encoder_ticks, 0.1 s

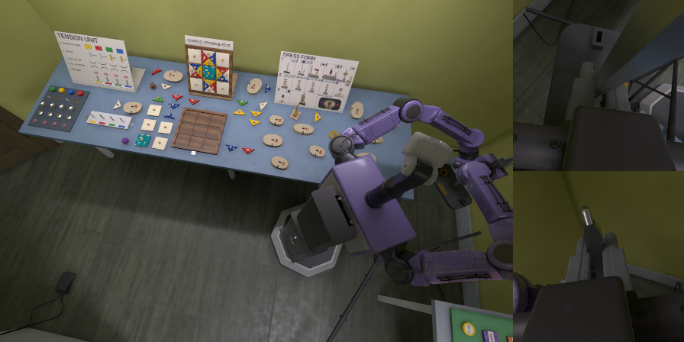R joints 148 14 49 108 36 65 -86, 620 -38 408, 97 0 -26, 0 -100 0, 14. L joints 114 11 47 65 12 -57 -63, 615 -42 207, 0 -71 -71, -100 0 0, 12. Torso joints 746. Base. Camera -415 -87 1331, 11 34 -93, 94 -33 -1
3729,2202,2601,3277,2460,2792,1075,14,3339,2178,2583,2792,2188,1396,1330,12,746,0,0,2048

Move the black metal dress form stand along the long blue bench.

3737,2201,2604,3284,2454,2800,1080,0,3350,2188,2581,2811,2185,1404,1328,0,747,-22,1,1983
